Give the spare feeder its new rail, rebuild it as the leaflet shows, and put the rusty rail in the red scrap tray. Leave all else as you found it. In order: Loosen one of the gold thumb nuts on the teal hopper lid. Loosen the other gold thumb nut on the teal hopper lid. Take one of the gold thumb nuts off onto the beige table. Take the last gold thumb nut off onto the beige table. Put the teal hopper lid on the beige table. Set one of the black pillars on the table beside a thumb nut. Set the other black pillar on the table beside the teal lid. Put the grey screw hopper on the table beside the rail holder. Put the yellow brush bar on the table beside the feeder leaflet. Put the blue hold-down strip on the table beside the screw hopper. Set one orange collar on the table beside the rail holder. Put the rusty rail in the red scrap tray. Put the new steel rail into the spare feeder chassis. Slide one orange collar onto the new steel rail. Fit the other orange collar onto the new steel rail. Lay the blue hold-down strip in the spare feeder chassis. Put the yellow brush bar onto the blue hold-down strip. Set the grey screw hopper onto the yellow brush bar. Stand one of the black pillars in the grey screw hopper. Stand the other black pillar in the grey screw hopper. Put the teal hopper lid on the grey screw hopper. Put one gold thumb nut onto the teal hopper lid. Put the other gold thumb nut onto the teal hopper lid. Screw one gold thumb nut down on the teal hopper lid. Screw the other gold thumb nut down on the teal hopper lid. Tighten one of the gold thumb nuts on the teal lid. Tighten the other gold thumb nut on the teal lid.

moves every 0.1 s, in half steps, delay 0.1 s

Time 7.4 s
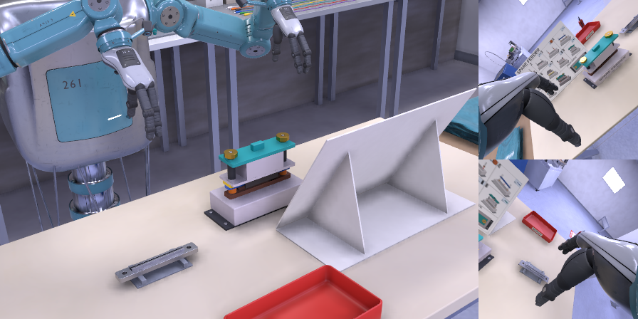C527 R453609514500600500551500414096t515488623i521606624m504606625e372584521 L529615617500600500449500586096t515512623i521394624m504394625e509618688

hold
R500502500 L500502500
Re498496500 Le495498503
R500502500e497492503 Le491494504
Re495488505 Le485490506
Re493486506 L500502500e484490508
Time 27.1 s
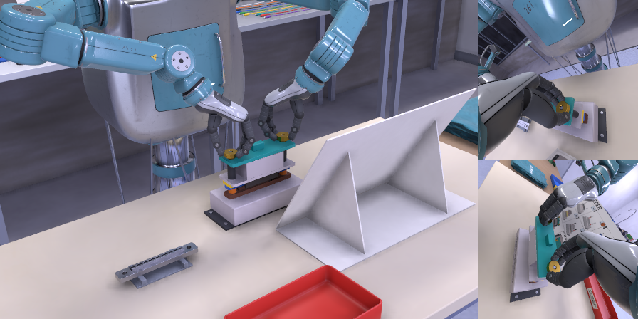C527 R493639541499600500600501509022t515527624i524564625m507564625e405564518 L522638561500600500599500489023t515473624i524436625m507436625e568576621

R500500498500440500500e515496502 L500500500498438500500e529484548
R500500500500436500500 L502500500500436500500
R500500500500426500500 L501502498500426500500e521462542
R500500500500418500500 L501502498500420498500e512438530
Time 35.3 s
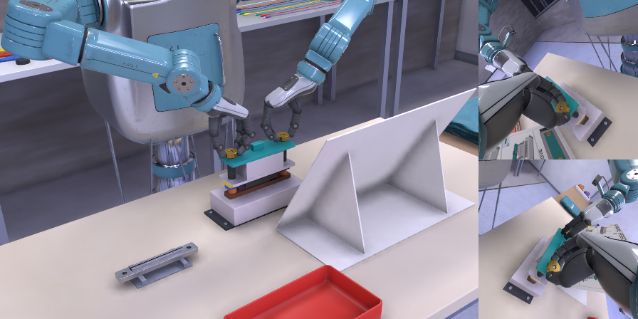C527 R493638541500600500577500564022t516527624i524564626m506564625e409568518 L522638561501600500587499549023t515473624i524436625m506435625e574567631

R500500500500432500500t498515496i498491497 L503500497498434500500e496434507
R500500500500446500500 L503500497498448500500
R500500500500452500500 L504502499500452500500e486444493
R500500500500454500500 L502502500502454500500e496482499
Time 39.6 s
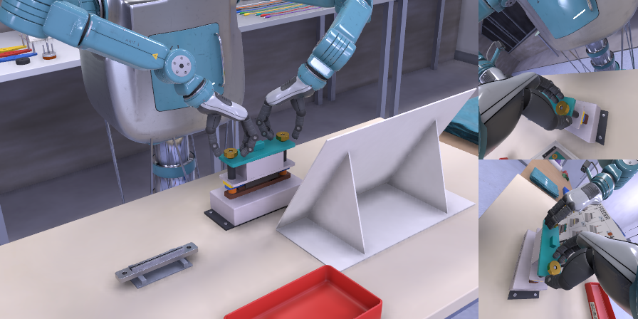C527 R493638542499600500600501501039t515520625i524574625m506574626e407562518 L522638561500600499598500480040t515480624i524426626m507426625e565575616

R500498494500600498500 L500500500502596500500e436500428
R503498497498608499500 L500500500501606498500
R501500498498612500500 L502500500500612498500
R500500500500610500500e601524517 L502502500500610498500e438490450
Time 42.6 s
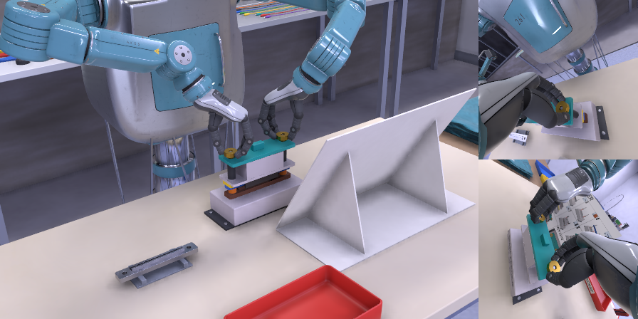C527 R493638541499600499600501494022t515527624i524564625m506564625e406563518 L522638561500600500597500475022t515473624i524437626m506435625e565575616

R500500498502436500500 L500500498498436500500
R500500498500446500500e506496500 L500500498498444500500
R500500498500448500500 L500500498500448500500
R500500498500444500500 L501500498500446500500
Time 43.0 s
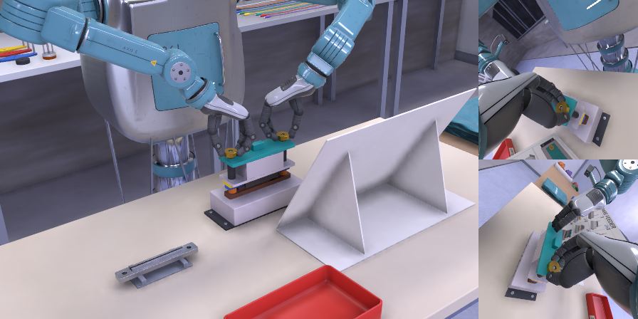C527 R493638541500600500593500536022t516527624i524564625m506564625e407560518 L522638561500600500598500518022t515473624i524437626m506435625e571573626

R500500498498432500500 L501500498500432500500e520466538
R500500498500422500500 L503502497500422500500e515438533
R500500500502424500500 L503500497500426500500
R500500500500436500500 L503500497500438500500
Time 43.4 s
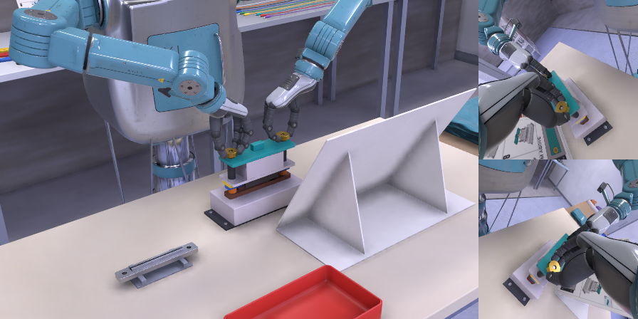C527 R493638541500600501563499578022t516527624i524564625m506564625e412572517 L522638561500600500576500565022t515473624i524437626m506435625e574562632

R500500500498448500500 L503500497500448498500
R500500500498452500500e541504506 L502500500500454498500e492462494
R500500498500452500500t499514496 L502502500500454500500e506508509
R500500498500442500500t498511497i499494498m500493497 L502502500500440500500t503483496i499510497
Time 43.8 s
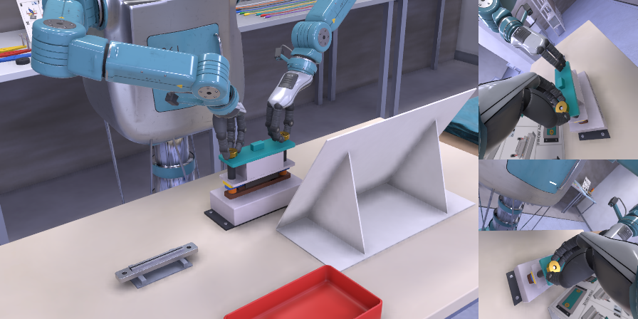C527 R493638541500600500530499596022t516527624i524564625m506564625e421574519 L521638561500600500548500587022t515473624i524437626m506435625e573556632

R500500500498424500500t498509498i499495499 L502502500500422498500e521588517
R500500500498410500500 L504502499500408498500
R500500500498400500500e589500533 L506500499500396500500
R500500498498392500500t500512497i499494498 L504500499500390498500
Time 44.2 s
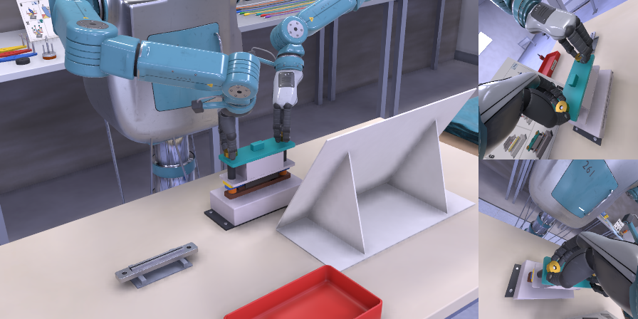C527 R493638541500600501467500594023t514526624i524564625m506564625e436575524 L522638561500600501486499599022t516473625i525436626m507435625e573570630

R500500498498388500500t500514496i499494498m500492497e578490540 L504500499500388498500e454528419
R500500500498402500500t500515496i499493498 L502500500500400498500e448512418
R500500500498442500500 L502500500500442498500
L502500500500480498500
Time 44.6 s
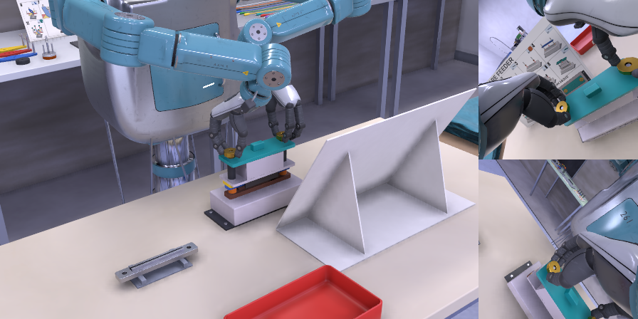C527 R493638541500600500416500554022t514526624i524564625m506563625e448574530 L522638561500600500428500570022t516474625i525437626m506436625e565574616

Rt500512498i499495499m500493498 L502500501
Rt500510498i500496499m500494498
R500500500500500500500t500507498i500497499m500496498 Lt501489497i498506498m500504498
Rt500502500i500499500m500499500 Lt500497500i500501500m500501500
Rt500500499i500501500m500501500 Lt500501500i500499500m500499500
Rt500499500i500502500m500502500 Lt500501500i500499500m500498500
Rt500499500i500502500m500502500 Lt500502500i500498500m500498500
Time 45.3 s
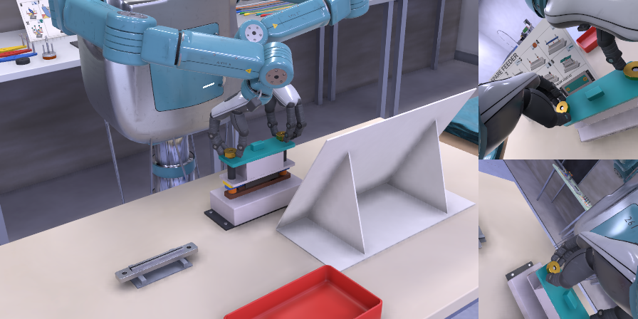C527 R493638541500600500415500553026t514524624i524565625m506565625e448574530 L522638561500600500427500568026t516476625i525435626m507434625e565574616

Rt500498500i500503500m500503500 Lt500502500i500497500m500497500
R502500500500514500500t500494500i500507500m500508500 L500502500500514500500t500506499i500491499m500493500
R502500500500556500500t501495500i500507500 L500502498500556500500
R500500500500594500500t501498500e446508468 L500500500502594501500t499503500i499494500e547476573
R500500500500610500500i500503500 L498498500500610502500m500498500
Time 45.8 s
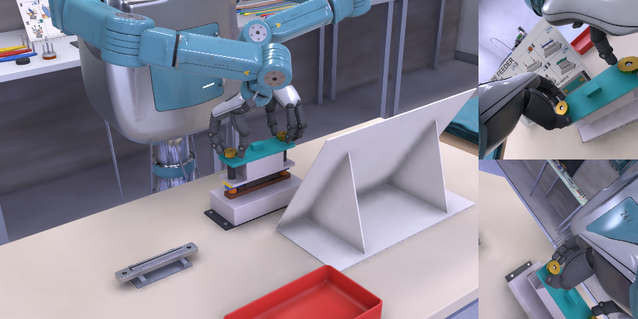C527 R493638541500600500433500574038t515519624i524572625m506572625e443575527 L522638560500600500448500585039t516481624i525427625m507428625e570571623

R500498500502608500500e416500462 L498498500500610502500e535468574
R500498500502598500500 L498500500500600502500t500499500
R500500500502586500500 L500500500499588502500e503446520
R500500500501576498500e427494479 L500498500499576502500
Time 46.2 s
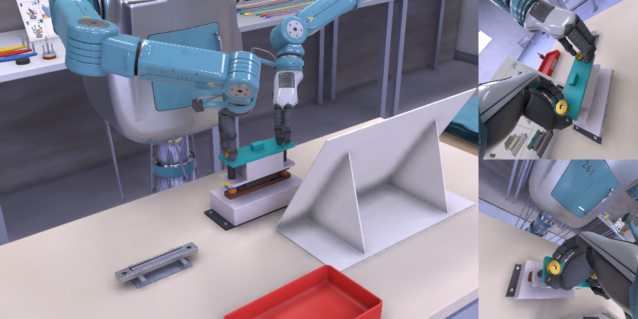C527 R493638541499600499502501600039t515520624i524574625m506573625e426575520 L522638561501600501521499598040t515481625i524426626m507427625e575563634

R500498500501564498500 L501496498499564502500
R500498500502556500500e467496492 L501496498498554500500e497496497
R500500500500552500500 L501500498498552500500
R502500500500556498500e457480494 L500502500500556500500
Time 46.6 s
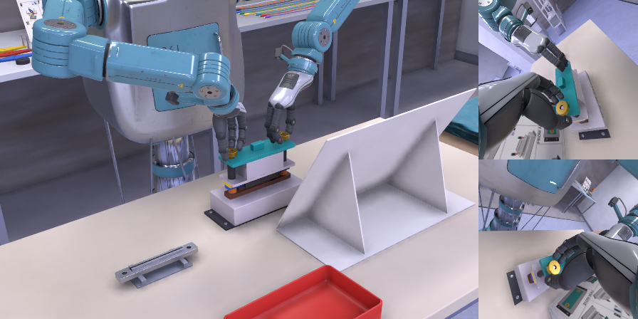C527 R493638541499600500547500588039t515520624i524574625m506573625e415573518 L522638561501600500562500578039t515481625i524426626m507427625e574560633

R500502500500566498500 L498500500502568500500
R500500498500576500500e463442499 L498498500500578500500
R500498500500576500500 L498498500499578502500
R500498500502564500500 L499500502500564502500
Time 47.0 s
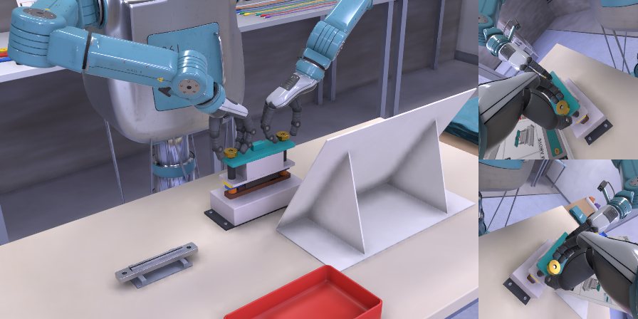C527 R493638541499600499584501554039t515520624i524574625m506573625e408562518 L522638561500600500593500538039t515481625i524426626m507427625e573572628

R500500502502552500500 L500500502500552500500
R498500500502548500500e504462507 L500500500500548500500
R499500502502548500500e490506501 L500500500500548500500e475504459
R500500502500560500500 L500502500500560498500
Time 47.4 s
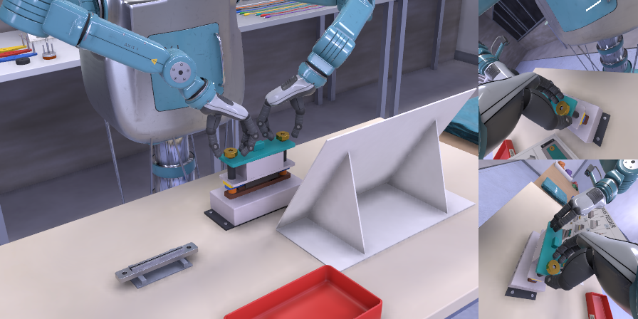C527 R493638541499600500598501518039t515520624i524574625m506573625e408556519 L522638561499600500600501499039t515481625i524426626m507427625e568575621

R501500498500576500500e481588488 L500502500500576498500
R503498495500592498500 L500502500500590500500
R500498494500604498500 L501500498500600498500e437498431
R502498500498610499500 L502498500500608498500
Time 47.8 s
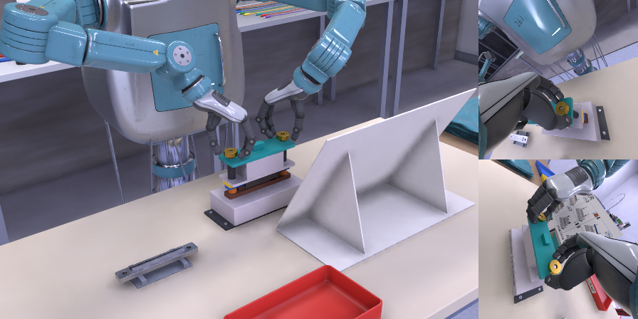C527 R493638541499600501592501460039t515520624i524574625m506573625e410570517 L522638561499600500582501443039t515481625i524426626m507427625e558576608

R502500501498612500500e599528514 L500498502500612498500e433488441
R500500500498600500500e596514519 L500500500501600498500
R500500500498558500500 L501500498501558498500
hold
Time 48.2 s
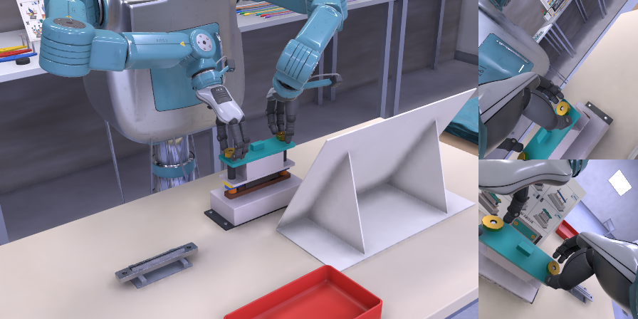C527 R493638541501600500541500409039t515520624i524574625m506573625e426574520 L522638561499600500522501403039t515481625i524426626m507427625e547574599

hold
R500500500500500502500
hold
hold
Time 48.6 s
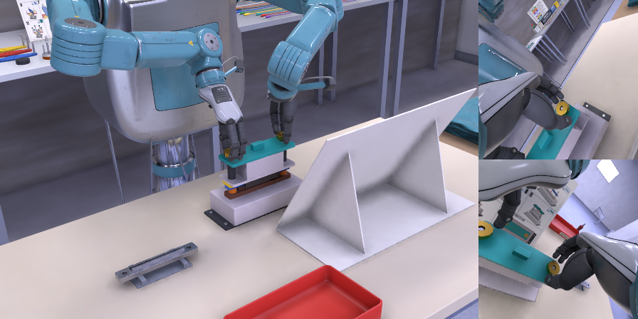C527 R493638541500600500538500407039t515520624i524574625m506573625e427574520 L522638561500600501520501402039t515481625i524426626m507427625e547574599

Rt500504500i500496500m500496500 Lt500495500i500505500m500503501
Rt500505500i500495500m500495500 Lt500494500i500506500m500504501
Rt500505500m501495500 Li500506500m500505500
Rt500505500i500495500m501495500 Lt500495500i500506500m500506500
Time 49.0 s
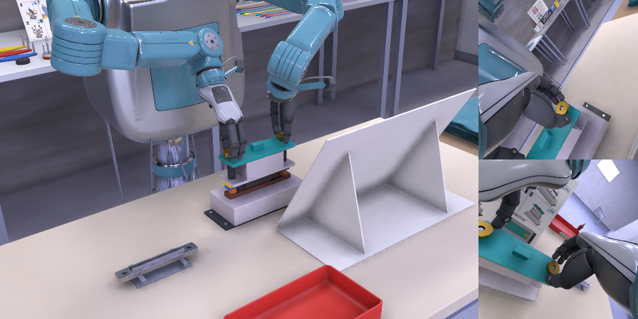C527 R493638541500600500538500408031t515524624i524570625m506569625e427574520 L522638561500600500520500402030t515476625i524431626m507430626e547574599

Rt500499500i500495500m500495500 Lt500498500i500506500m500506500
Rt500499500i500495500m500495500 Lt500500499i500506500m500505500
Ri500495500m500495500 Lt500498499i500502499m500501499
Ri500495500m500499500 Lt500491498i499503498m500503498
Rt500505499i499498499m500498499 Lt501485497i499505498m500505498
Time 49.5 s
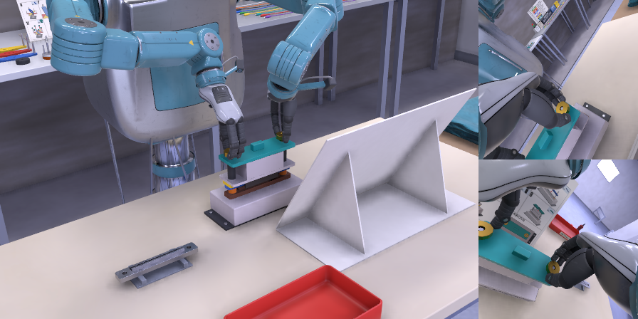C527 R493638541500600500538500408026t515523625i524563626m507564626e427574520 L522638561500600500520500402024t515474624i524436625m507434625e547574599

Rt501512498i499496499m499495498 Lt501482496i499508498m499508497
Rt501514497i499495498m499494497 Li499508498
Rt501511498i499495499
R500500500500486500500t501512497i499494498m500493497 L498500500500488500500
R500500500500446500500m500494498e451484488 L498500500498446500500
R500500500500406500500i499493498 L498500500498406500500
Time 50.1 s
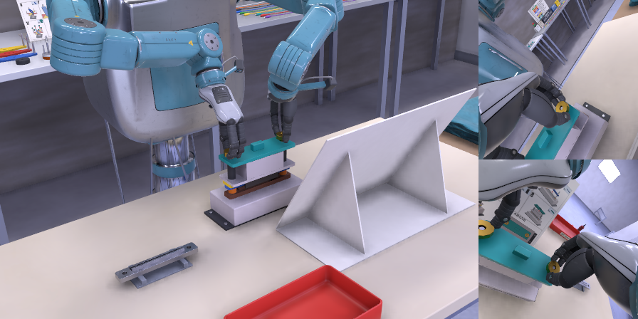C527 R493638541500600500546500411023t515525624i524564625m506563625e422573519 L522638561500600500528500404022t515473624i524436625m506435625e549575600

R500500502500390500500t501513497m500494498e406474487 L498500500500390500500e565506554
R499500502500390500500t500514497i499492498m500493498 L498500500500392500500
R499500502502402500500t500516496m500492497e446466499 L500500500500404502500
R499502502502414500500e478450504 L500500498500414502500
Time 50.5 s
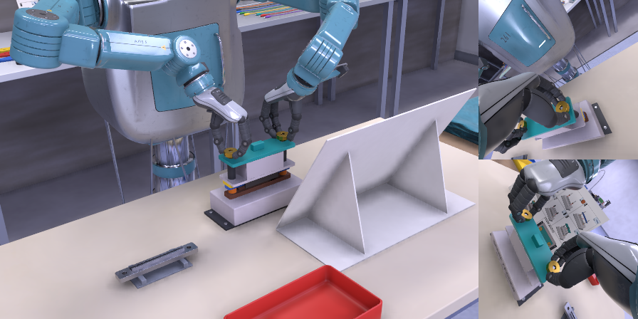C527 R493638541499600499595501469022t515526624i524564625m506563625e406566517 L522638561501600500587499451022t515473624i524436625m506435625e563576613

R499502502502424500500i498491497 L500500498500424500500
R498500500500434500500t501515496 L500500498500434500500e533488549
R500500498500444500500e506496500 L500500498500444502500
R500500498500448500500 L500500498498446500500
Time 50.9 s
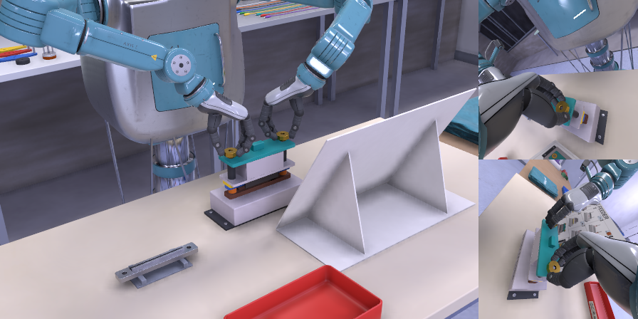C527 R493638541499600500598501522022t515526624i524564625m506563625e407559518 L522638561500600500600500503022t515473624i524436625m506435625e570574623

R498500499500442500500 L500500498498442500500
R498500499500430500500 L501500498500432500500e518468537
R498500499500420500500 L501502498500422500500e512438532
R498500500500424500500 L501502498500424500500
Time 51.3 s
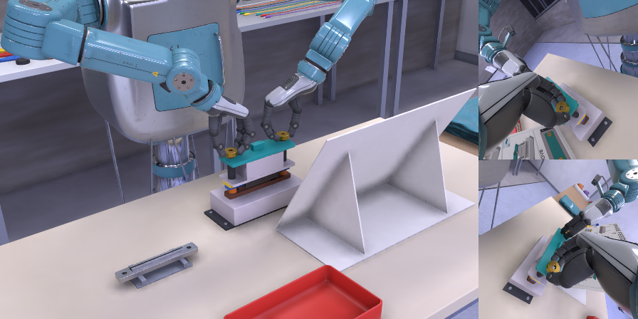C527 R493638541500600500578500563022t515527624i524564625m506563625e410569518 L522638561500600500588499548022t515473624i524436625m506435625e574566631

R498500500500436500500 L503500497500438500500
R500500498500446500500 L503500497500448500500
R500500498500450500500 L502502500500452500500e494468500
R498500499498450500500 L500502500500450500500e509516510
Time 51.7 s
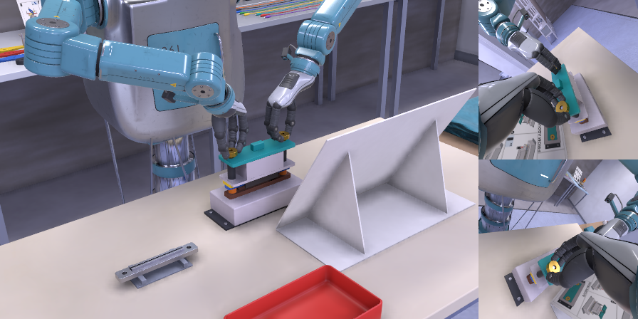C527 R493638541500600500541499591022t515527624i524564625m506563625e418575518 L522638561500600500559500581022t515473624i525436625m506435625e572555632

R498500500499438502500e557502512 L500502500502436500500e517568518
R498500499499420502500 L501502498502418500500e515588509
R498500499498408500500 L505502497500404498500
R498500499498398500500e585500534 L506502499498394499500
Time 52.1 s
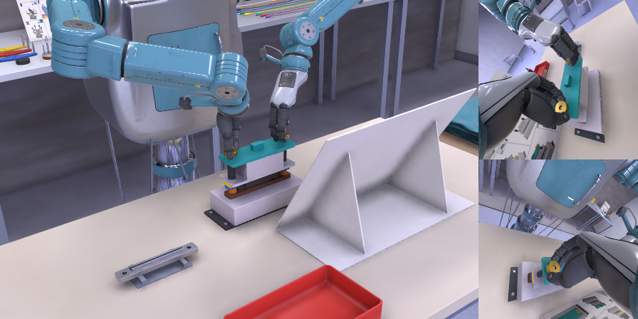C527 R493638541500600500491500600022t515527624i524564625m506564625e433576522 L522638561499600501511499599022t514472624i525436625m506435625e575569633

R498500499500390500500 L504500499500388498500t503485496i498509498
R500500498498388500500e574490539 L504500499500386498500e451522413
R500500498498408500500 L504500499500408498500e452508426
R500500498499452502500 L502500500500452498500
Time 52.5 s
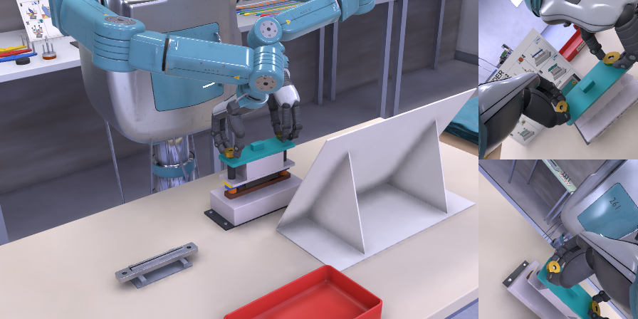C527 R493638541500600500423500564022t514526624i524564625m506563625e448574530 L522638561499600500437500577022t516473625i524437626m506436625e566574617

hold
L502500501501498498500t500484495i498508497m501505498
hold
hold
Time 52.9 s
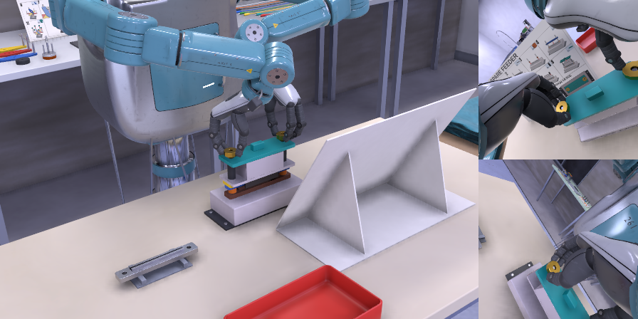C527 R493638541499600500415499553022t514526624i524563625m506563625e449574531 L522638561500600499427500568022t516473624i524436626m506436625e565574616

R500500500500500498500t501508498i499495499m500495499 Lt500491498i499505499m500503499
Rt500501500i500499500m500499500 L504500499t500499500i500501500m499501500
Rt500499500i500501500m500501500 Lt500501500i500499500m499499500
R500500498500502500500t500499500i500502500m500502500 Lt500501500i500498500m500498500
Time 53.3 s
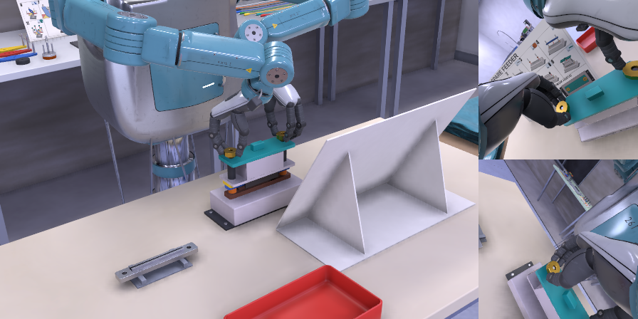C527 R493638541500600500415500553024t514525624i524564625m506564626e449574531 L522638561501600500427501568024t516475625i525436626m506435625e565574616

Rt500499500i500502500m500502500 Lt500501500i500497500m500497500
R500502500500508500500t500498500i500503500m500503500 L500502500500508502500t500501500i500497500m500497500
R500502502500546500500t501493500i500508500m500509499 L500502500500546502500t499506500i500491500m500493500
R502500501500588500500t501494500e454506473 L498502500500588500500e544478567
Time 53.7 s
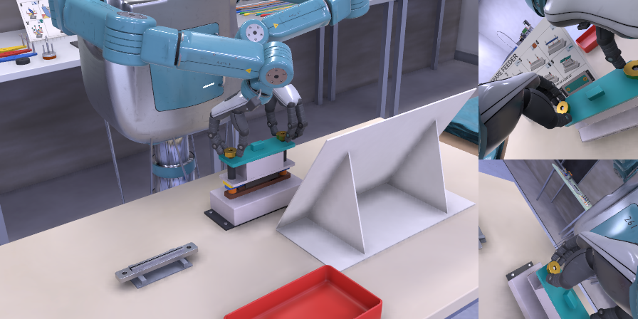C527 R493638541500600500419500558029t514523624i524567625m506567626e447575529 L522638560500600500431500573030t517477625i525433626m506432625e567573619

R502500500500610500500t501497500m501506500 L498500500500610500500t499504500i499495500
R500498500502612500500t500501500e415502460 L498498500500612502500t499500500
R500500500502600500500 L498500500500602502500
R500498500502588500500t500501500m500499500 L498500500500590502500e509450529
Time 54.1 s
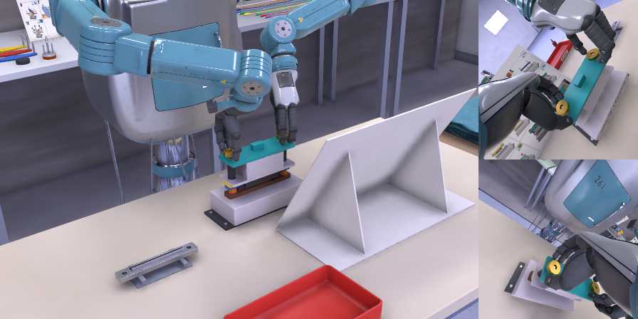C527 R493638541499600499483500599040t515519624i524573625m506575625e431575522 L522638561501600501501499600040t516481625i524426626m506427625e575568633

R500500500501578498500 L498498500499580502500
R500500500501566498500e436490485 L500496498499568502500
R500500500501558498500 L500498498499558502500
R500498500502554500500 L501498498500554500500e498502492
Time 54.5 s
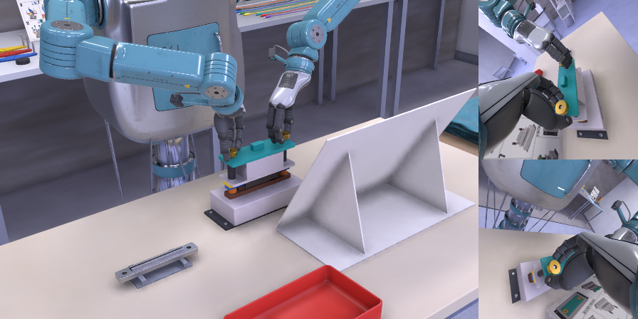C527 R493638541500600500536500593039t515520624i524573625m506574625e417574518 L522638561500600500554499584039t515481625i524426626m506427625e574559633

R500498500500554500500 L502500500500554500500e503530495
R500500500500564500500e456470497 L498500500500566500500
R502500500500576500500e461446500 L498498500500578502500
R500500500500578500500 L497500503500580502500
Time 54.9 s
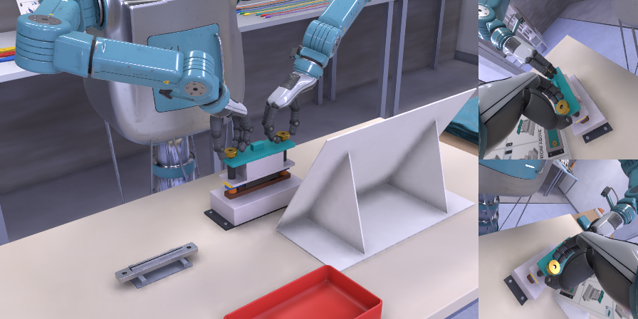C527 R493638541499600500574501567039t515520624i524573625m506574625e409567518 L522638561501600500585499553039t515481625i524426626m506427625e573568630

R500500500500566498500 L498502500499568502500
R500498500501554498500 L500500500498556500500
R499500502502550500500e504464507 L500500500500550500500e478506462
R499500502502550501500e493506498 L500500500500550498500
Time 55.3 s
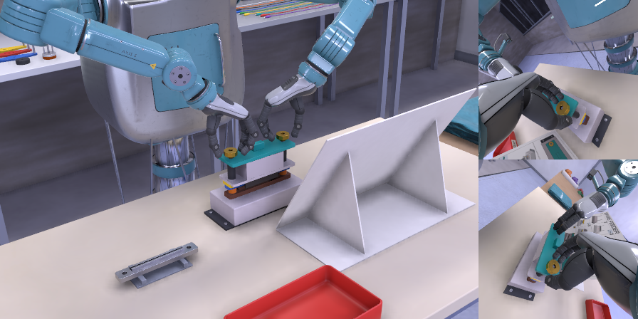C527 R493638541500600500596500527039t515520624i524573625m506574625e408556519 L522638561499600500600501507039t515481625i524426626m506427625e570573623

R500500502502562501500 L500500500500562498500
R501500498500580500500e483588490 L500500500500578498500
R503498495498594499500 L502500500501590498500
R500498494498606499500 L502500500501602498500e432500427
